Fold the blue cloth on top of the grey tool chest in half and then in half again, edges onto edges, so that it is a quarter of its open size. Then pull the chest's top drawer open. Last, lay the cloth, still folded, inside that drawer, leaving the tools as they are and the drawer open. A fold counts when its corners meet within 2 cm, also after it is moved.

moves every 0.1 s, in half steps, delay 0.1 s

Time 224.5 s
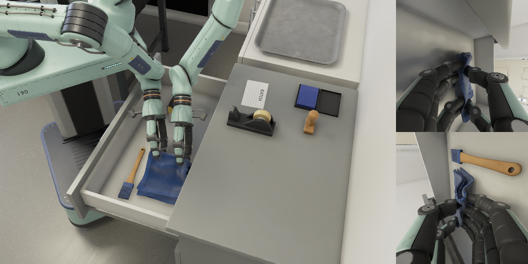C552 R465759437510552415519583553000t500490677i515515676m485510678e427649458 L485759430498554416481417447000t500512676i515492677m485488676e526643505

Re489526461
Re488530459
Re487532462
Re486536461
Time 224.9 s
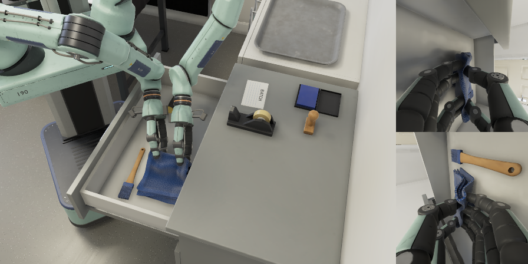C552 R465759437510552415519583553000t500490677i515515676m485510678e425653452 L485759430498554416481417447000t500512676i515492677m485488676e526643505

Re486536463
Re485534466
Re487536472
hold
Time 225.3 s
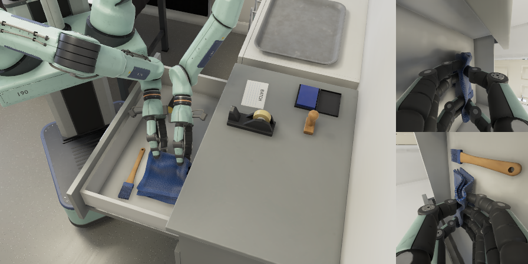C552 R465759437510552415519583553000t500490677i515515676m485510678e422660444 L485759430498554416481417447000t500512676i515492677m485488676e526643505

hold
hold
hold
hold
R494494485504500499500 L497494485504500499500
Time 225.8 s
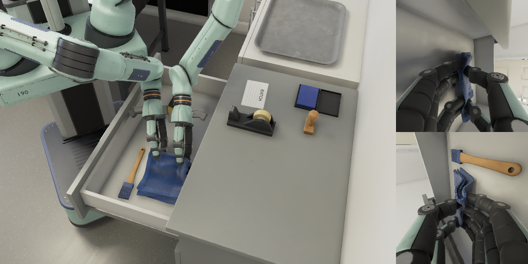C552 R465759437510552415519583553000t500490677i515515676m485510678e421663442 L485759430498554416481417447000t500512676i515492677m485488676e526643505

R489488471508500497500e477472465 L490488470508500497500
R483484460512500496500e472460461 L487484458511500495500
R482484459512500496500e468458459 L487484458512498496500
R483484456510500497500e465460459 L486484456512500496500
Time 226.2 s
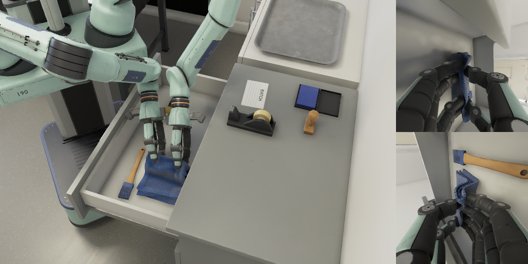C552 R463757432511556418520580557000t500490677i515515676m485510678e417658437 L484757425499558419479420443000t500512676i515492678m485488676e522638499

R484484455510500497500e464456464 L486482453510500497500
R483482456510502497500e464456467 L486482453510500497500
R483480456510500497500e463456470 L487480455508500497500
R482480454508500497500e463452473 L486480456508500497500
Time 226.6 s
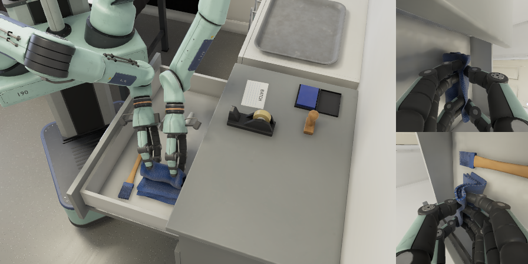C552 R460754423512562422522575563000t500490677i515515676m485510678e409649429 L480754416500564423478425437000t500512676i515492678m485488677e513630491

R484482455508500497500e468458479 L486482456508498497500
R486482456508502497500e467458482 L487480455508498497500
R484482457506502498500e468460483 L486480456506500498500
R482480459506500498500e462466478 L487480458506500498500
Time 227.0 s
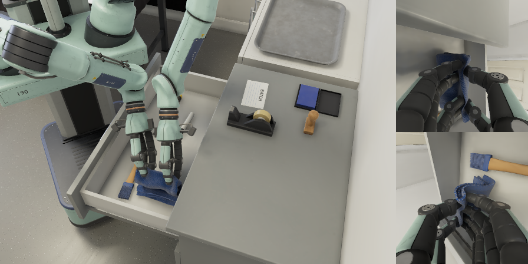C552 R457750414514565426524571567000t500490677i515515676m485510678e402640424 L477750407502568427477429433000t500512676i515492678m485488677e505623484

R483478456507500500500 L487478458506500498500
R483480456507500500500 L486480456506500498500
R484480457506500498500 L488480457505500496500
R485482459 L489480461505500496500
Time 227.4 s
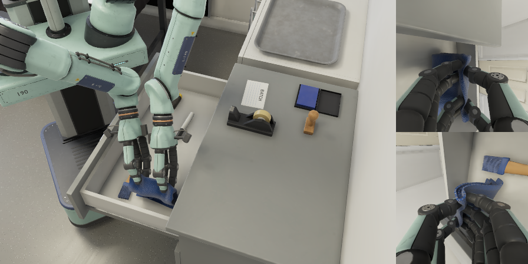C552 R454746405515569429524567570000t500490677i515515676m485510678e393634419 L474746397502571430476432430000t500512676i515492678m485488677e496617479

R486484463504500499500 L489482464506500498500
R487488472504500499500 L492488471
R491492481 L493492480
R496496491502500499500 L499496491502500499500
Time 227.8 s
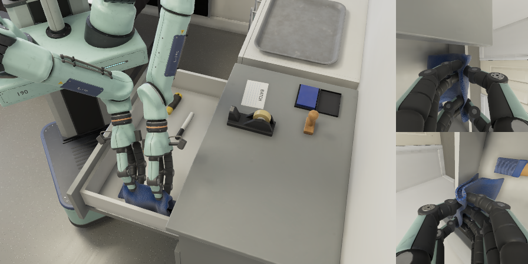C552 R451742397516571431525565572000t500490676i515515676m485510678e385630415 L471742390503574432475435428000t500512676i515492678m485488677e489613475

hold
hold
hold
hold
hold
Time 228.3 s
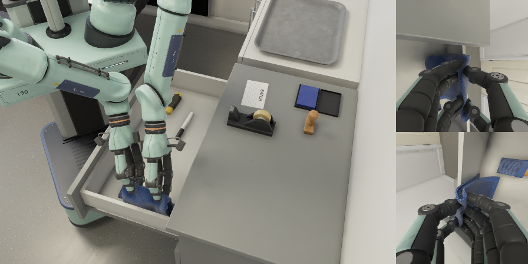C552 R451742396516571432525564572000t500490676i515515676m485510678e384630414 L471742389504574433474436428000t500512676i515492678m485488677e487613474

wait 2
R499490498 L502492499
R498480497e492492499 L502482499
R498474497 L500476497
R498474497 L500474497
R498474497 L500474497
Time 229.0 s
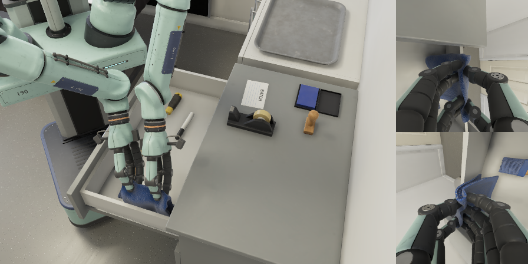C552 R450739395516571431525564572000t500490676i515515676m485510678e382628414 L471739388503574433474436428000t500512676i515492678m485488677e486610476

R498476497 L500476497
R498482497 L500482497
R499488498 L500488497
hold
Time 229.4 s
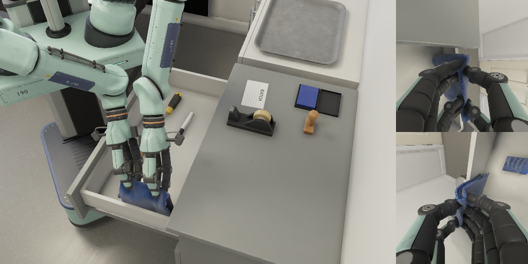C552 R450734395516571432525564572000t500490676i515515676m485510678e380624414 L470734387504574433474436428000t500512676i515492678m485488677e484606478

hold
hold
hold
hold
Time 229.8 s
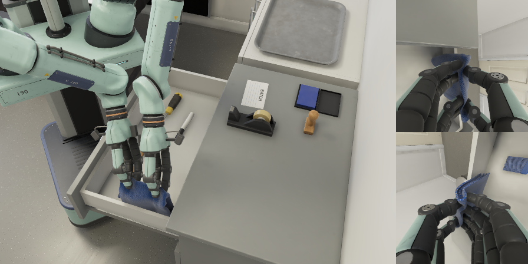C552 R450733394516571432525564572000t500490676i515515676m485510678e379624414 L470733387504574433474436428000t500512676i515492678m485488677e484606478

hold
hold
hold
hold
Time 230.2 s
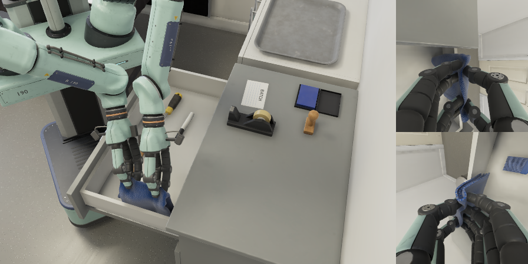C552 R450733394516571432525564572000t500490676i515515676m485510678e380624414 L470733387504574433474436428000t500512676i515492678m485488677e484606478

hold
hold
hold
hold
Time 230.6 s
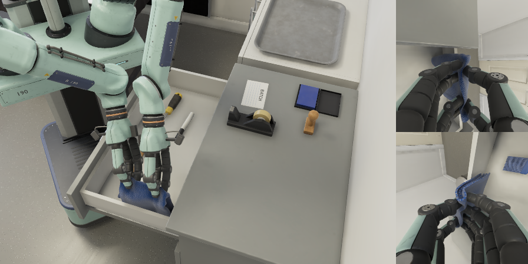C552 R450733394516571432525564572000t500490676i515515676m485510678e380624414 L470733387504574433474436428000t500512676i515492678m485488677e484606478

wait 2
R499506498 L503508500500498500500
R498514497500498500500 L501514502500496500500
R497518500500494500500 L502518506500492500500e491508487
R498516504500490500500 L503516510500490500500e486504488
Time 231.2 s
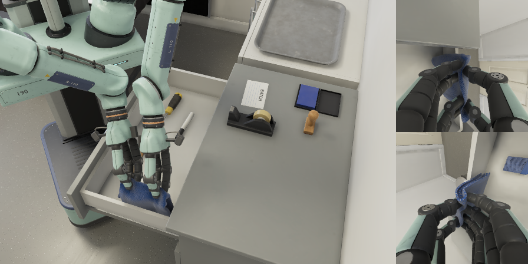C552 R450735394516571432525564573000t500490676i515515676m485510678e380625414 L470735387504574433475436427000t500512676i515492678m485488677e484607477

R500514510500484500500 L505514521500484500500
R501514514500480500500 L507512527500480500500
R502516516500480500500 L508514531500480500500
R502516516500482500500e489512488 L507516530500482500500
